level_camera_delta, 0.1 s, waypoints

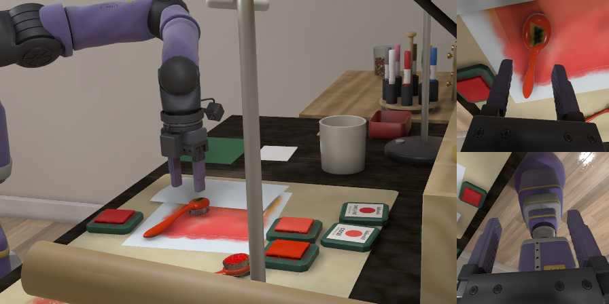R -364 174 985, 0 100 0, -91 0 -41, 68. L -88 408 1187, 1 100 1, 78 0 -63, 40. Camera 475, -2 29 96, 100 5 0

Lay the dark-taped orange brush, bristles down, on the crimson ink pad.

R500500500500500500500 L490520485500500500488
